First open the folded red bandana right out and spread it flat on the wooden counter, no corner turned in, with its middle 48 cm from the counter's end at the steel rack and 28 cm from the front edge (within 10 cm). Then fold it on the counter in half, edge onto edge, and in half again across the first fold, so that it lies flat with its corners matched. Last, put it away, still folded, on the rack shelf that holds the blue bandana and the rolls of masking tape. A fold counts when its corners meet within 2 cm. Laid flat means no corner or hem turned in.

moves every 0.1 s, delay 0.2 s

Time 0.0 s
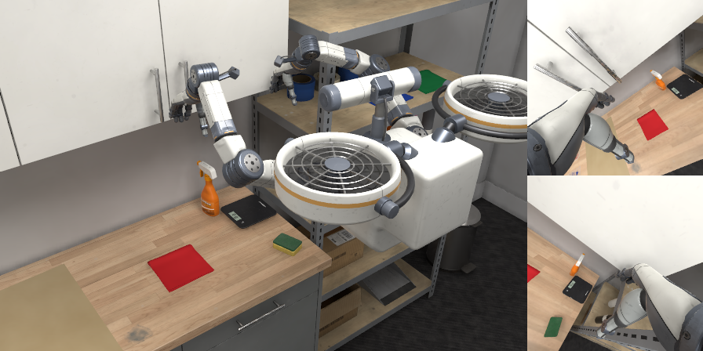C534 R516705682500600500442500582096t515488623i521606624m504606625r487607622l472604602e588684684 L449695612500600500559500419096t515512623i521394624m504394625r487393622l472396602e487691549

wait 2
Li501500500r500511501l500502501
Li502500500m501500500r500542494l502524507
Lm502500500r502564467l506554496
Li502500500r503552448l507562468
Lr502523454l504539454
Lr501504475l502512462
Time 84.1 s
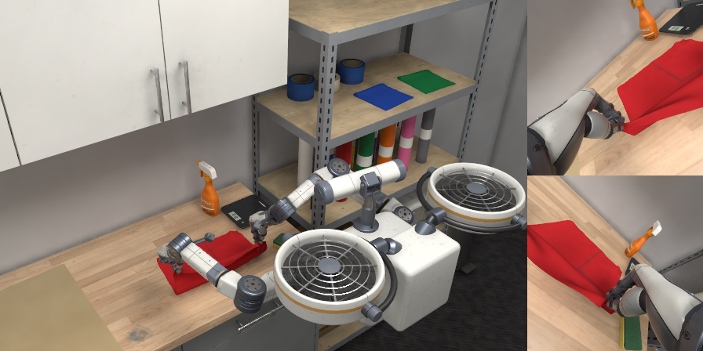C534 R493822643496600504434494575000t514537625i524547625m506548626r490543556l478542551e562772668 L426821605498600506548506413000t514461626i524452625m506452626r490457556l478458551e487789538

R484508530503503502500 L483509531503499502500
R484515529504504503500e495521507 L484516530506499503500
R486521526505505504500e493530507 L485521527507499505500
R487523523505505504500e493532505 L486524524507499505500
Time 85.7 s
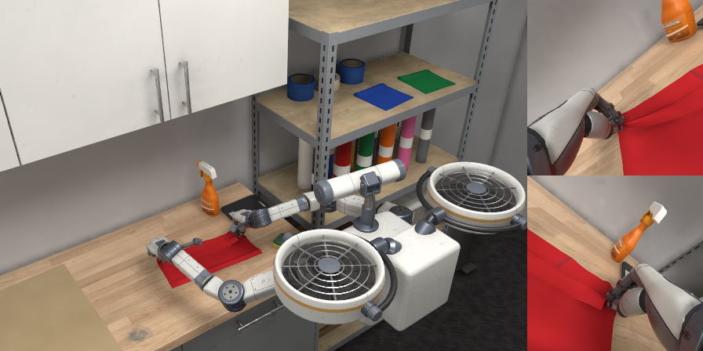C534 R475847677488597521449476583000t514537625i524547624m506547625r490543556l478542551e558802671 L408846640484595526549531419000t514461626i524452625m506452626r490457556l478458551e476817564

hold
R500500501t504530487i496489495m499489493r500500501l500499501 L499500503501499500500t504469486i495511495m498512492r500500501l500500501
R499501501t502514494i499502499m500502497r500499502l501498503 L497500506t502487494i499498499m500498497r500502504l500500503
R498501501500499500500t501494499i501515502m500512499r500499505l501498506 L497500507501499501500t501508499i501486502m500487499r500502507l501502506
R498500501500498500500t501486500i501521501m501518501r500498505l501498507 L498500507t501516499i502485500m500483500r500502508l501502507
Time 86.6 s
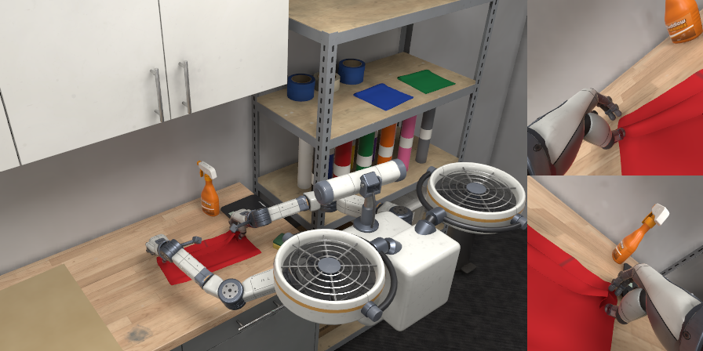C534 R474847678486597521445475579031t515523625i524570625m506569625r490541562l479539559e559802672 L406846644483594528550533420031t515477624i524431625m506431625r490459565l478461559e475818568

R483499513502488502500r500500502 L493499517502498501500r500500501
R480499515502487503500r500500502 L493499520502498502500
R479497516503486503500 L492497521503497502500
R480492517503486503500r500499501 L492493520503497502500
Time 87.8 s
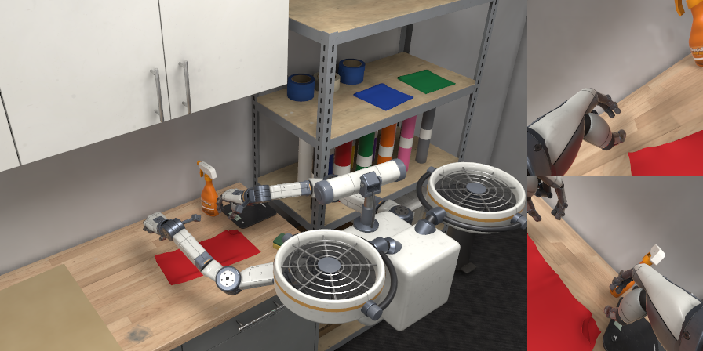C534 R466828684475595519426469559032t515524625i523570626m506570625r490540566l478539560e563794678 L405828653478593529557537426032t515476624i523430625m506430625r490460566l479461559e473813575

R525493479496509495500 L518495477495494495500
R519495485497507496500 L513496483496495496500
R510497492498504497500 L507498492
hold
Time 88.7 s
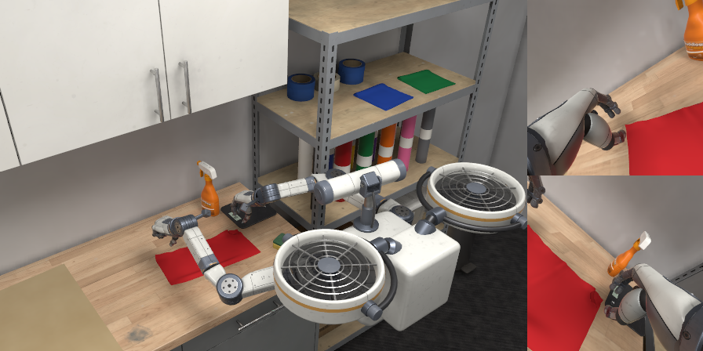C534 R478824675486598516433479571032t515524625i523570626m506570625r490540566l478539560e563790678 L413826642482597519566526430032t515476624i523430625m506430625r490460566l479461559e474810564

R478520490509503508500e484508481 L499503497499491498500
R472525488512503510500e481520475 L499503496499489497500
R474527490511503510500e482531474 L500503497500488497500e500500501
R480528493509503509500e488544477 L500503497500488498500
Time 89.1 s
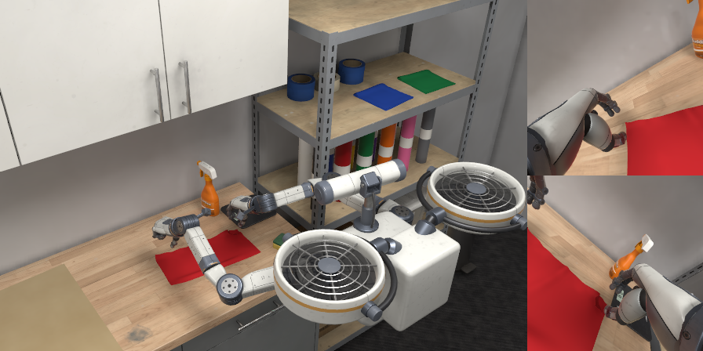C534 R470831672478594526438466571032t515524625i523570626m506570625r490540566l478539560e557795670 L413827641483597517574524437039t515480624i523426625m506426625r490460566l479461559e474810565

R490529503506502506500e497542488 L500503497499488498500
R500529514e506526503 L499504497499488497500
R507520524501500501500 L499504497499487497500
R510508527 L499503497499487497500
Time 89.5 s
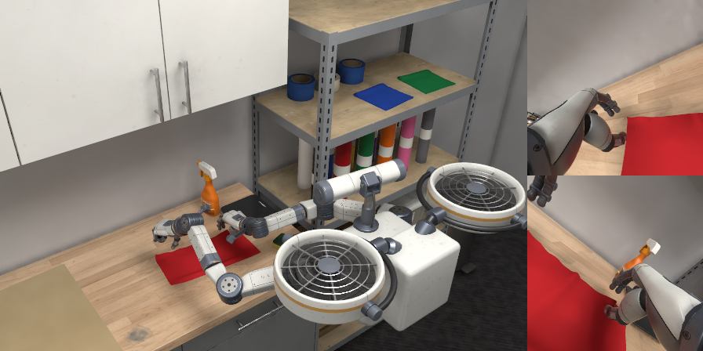C534 R463843672470588537444452568032t515524625i523570626m506570625r490540566l478539560e555810665 L413828640484598513585521451040t515480624i523426625m506426625r490460566l479461559e474811567

R510501528 L500503497500488497500
R510499528 L500504496500488498500
R510499527 L500504497499487498500
R509498525 L499503497499487497500
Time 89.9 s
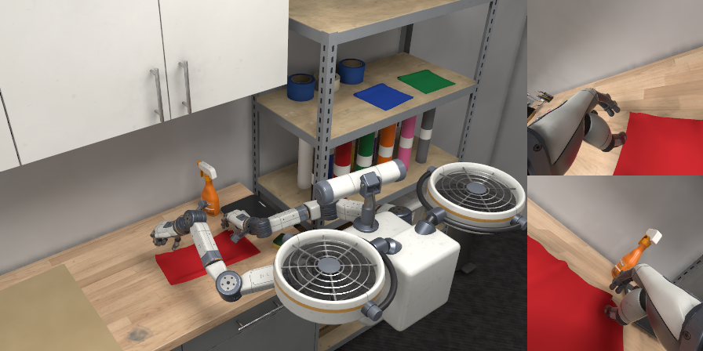C534 R467846683469587538444451568032t515524625i523570626m506570625r490540566l478539560e561811674 L413830638486598510593517468040t515480624i523426625m506426625r490460566l479461559e473812569

R506489518 L499503496499487497500
R503479506e503486507 L499504496499488497500
R505473497 L499504497500488497500
R509472492 L500504497500488497500
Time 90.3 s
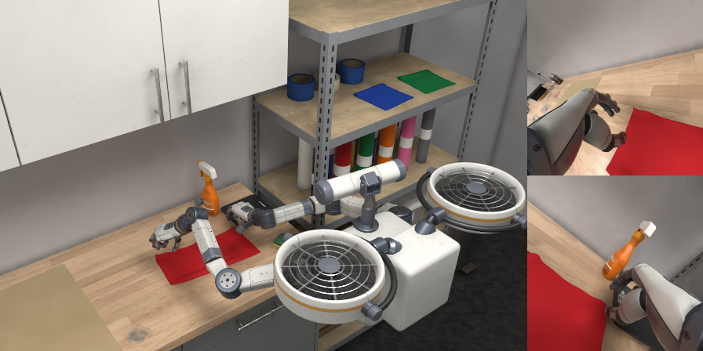C534 R470843692469588537444452568032t515524625i523570626m506570625r490540566l478539560e564808679 L413831636488599506598513487040t515480624i523426625m506426625r490460566l479461559e473812574

R517476486497500497500 L500503497499487498500
R524481481494499495500e508483510 L499503496499487498500
R529486478493499494500e510479512 L499504496499488497500
R531488476493499494500e511481510 L499504496499488497500e501500507
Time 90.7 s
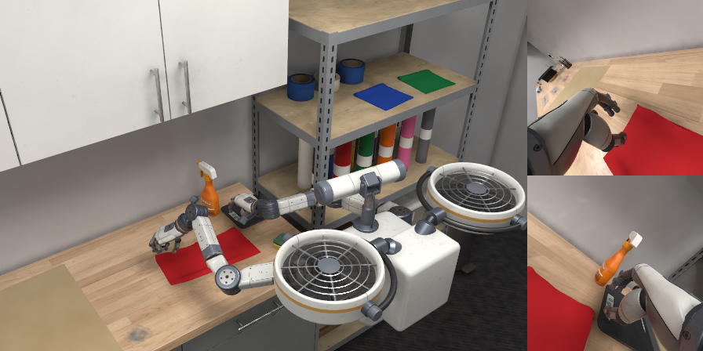C534 R476832687471589535443455569032t515524625i523570626m506570625r490540566l478539560e567802683 L413833635491599504599509506040t515480624i523426625m506426625r490460566l479461559e473812579

R534489476493499493500 L499504497499488497500
R535488477493499493500 L499503497499487497500
R538488478493499493500 L500503497500487497500
R542489480492499493500e516481510 L499503496500487498500
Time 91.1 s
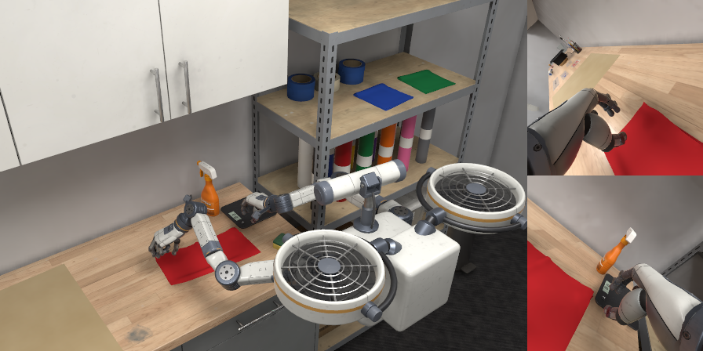C534 R490826677478594525439467572032t515524625i523570626m506570625r490540566l478539560e572796687 L412835633495600502597504524040t515480624i523426625m506426625r490460566l479461559e472812584

R545490485493500494500e523469512 L499504496499488498500
R548490489494501494500e528464511 L499504497499488498500
R551491493494502494500e534464510 L500503497500490498500
R551493498494502494500e540467509 L500502498500493498500
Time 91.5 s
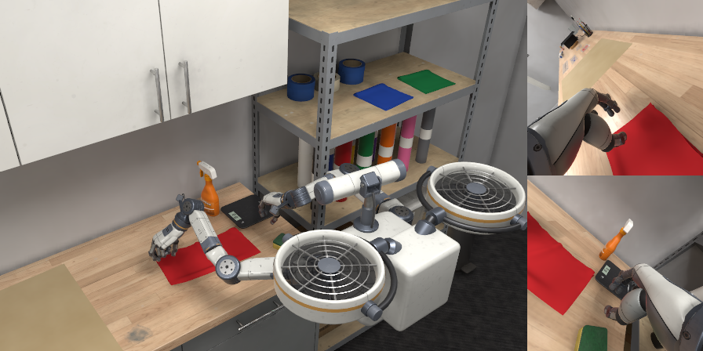C534 R509822669486598516436479574032t515524625i523570626m506570625r490540566l478539560e581785692 L412836631498600500591501542040t515480624i523426625m506426625r490460566l479461559e473811589

R551494502494502495500e542479509 L500501499500496499500
R551495504494502495500e543490510
R552495505494502495500e548489506
R551495505494502495500e551491503
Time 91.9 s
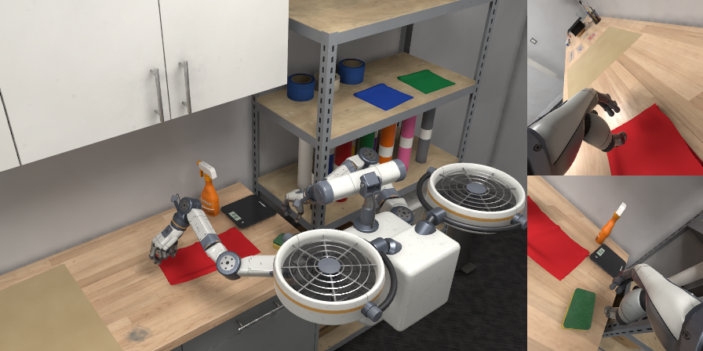C534 R531818668493599508436489576032t515524625i523570626m506570625r490540566l478539560e599776696 L412837631500600501586499550040t515480624i523426625m506426625r490460566l479461559e473810591

R542496503495501496500
R531497503497501497500
R516498502498501498500
hold
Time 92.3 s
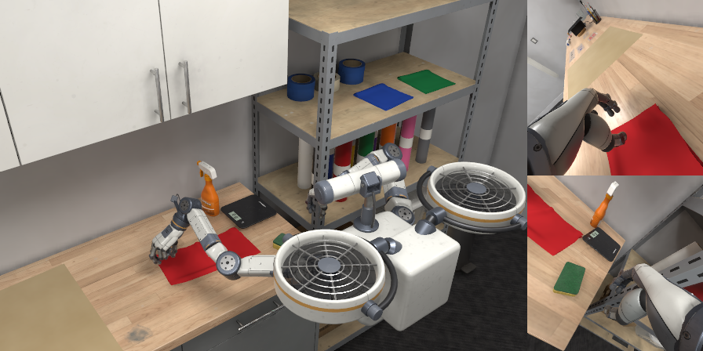C534 R551816670498600501438498578032t515524625i523570626m506570625r490540566l478539560e617774697 L412837631500600501586499550040t515480624i523426625m506426625r490460566l479461559e473810591

hold
R500501500500500499500
hold
L501506500
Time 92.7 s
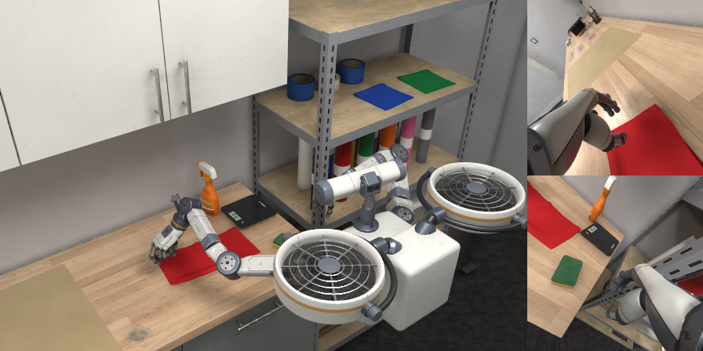C534 R554816670500600500438500579032t515524625i523570626m506570625r490540566l478539560e619774697 L412837631500600500586499550040t515480624i523426625m506426625r490460566l479461559e473810591

L502513501
L503521501
L503526501
L502522500
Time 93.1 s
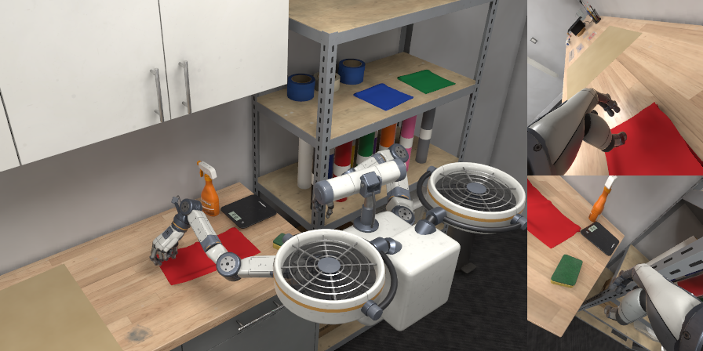C534 R554816670500600500438500579032t515524625i523570626m506570625r490540566l478539560e619774697 L413841631500600501586500550040t515480624i523426625m506426625r490460566l479461559e473813590

L501515500
hold
L500502500
hold
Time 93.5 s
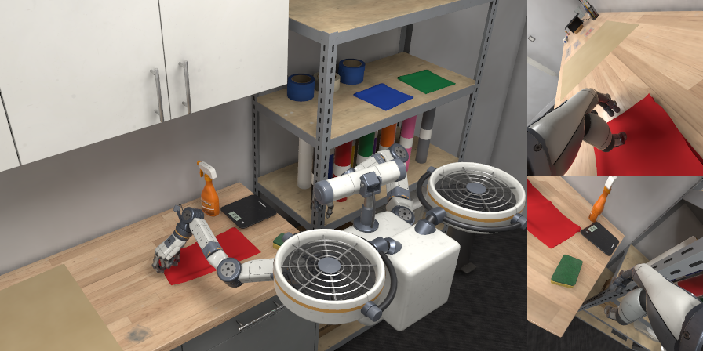C534 R554816670500600500438500579032t515524625i523570626m506570625r490540566l478539560e619774697 L414849631500600500586500550040t515480624i523426625m506426625r490460566l479461559e474816589

hold
Lt500502500i500499500m500499500
L500501500
L500502500i500499500
L500503500m500499500
L500503500
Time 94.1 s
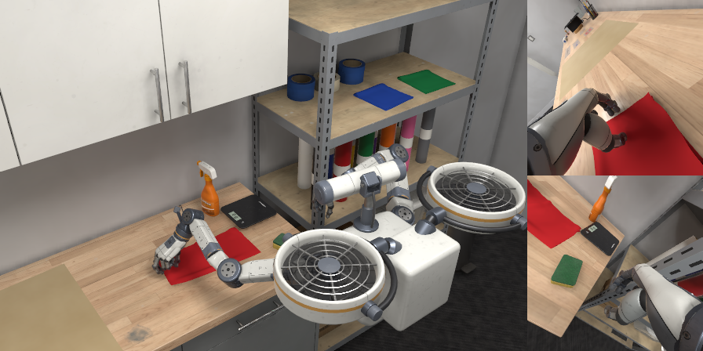C534 R554816670500600500438500579032t515524625i523570626m506570625r490540566l478539560e619774697 L414850631500600500586500550042t515482624i524425626m506425625r490460566l479461559e474816589

L500503500
L500503500
L500504500
hold
hold
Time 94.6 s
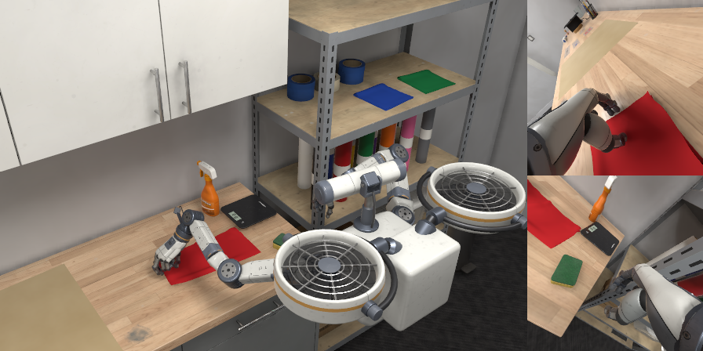C534 R554816670500600500438500579032t515524625i523570626m506570625r490540566l478539560e619774697 L414850631500600501586499550043t515482624i523425625m506424625r490460566l479461559e474817589

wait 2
Lt500495500i500505500m500504500
hold
L501503500i500505500m500504500
Lt500496500i500506500m500504500
Lt500496500i500505500m500504500
Lt500496500i500506500m500504500
